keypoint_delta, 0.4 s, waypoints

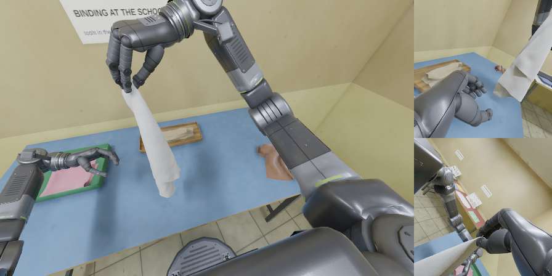R -157 135 277, -50 84 -21, -55 -50 -67, 0, tips 14 39 125, 21 53 126, 4 52 127, -12 47 121, -27 49 110. L -372 472 290, 80 47 -37, -48 14 -87, 36, tips 15 -21 125, 21 -72 125, 4 -72 125, -13 -73 122, -28 -75 109. Base. Camera 673, 0 73 69, 100 0 0

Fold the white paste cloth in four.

R500500500500500500500500500t503519493i499491497m501491496r500501501l500500500 L500500500497501496502500504t500500500i500500500m500500500r500500500l500500500 B500500500
